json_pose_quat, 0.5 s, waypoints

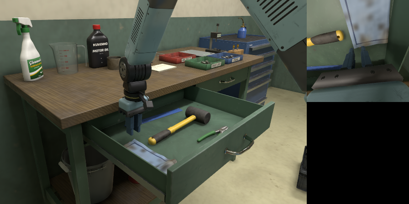R 569 -460 62, 5 -5 -100, 71 71 0, 22. Camera 493 259 457, 1 -93 -37, -100 -1 1
{"arm": {"position": [0.569, -0.460, 0.062], "rotation": [0.032, 0.383, 0.923, -0.014], "gripper": 0.022}}

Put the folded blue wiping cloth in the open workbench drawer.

{"arm": {"position": [0.572, -0.465, 0.015], "rotation": [0.042, 0.386, 0.922, 0.005]}}
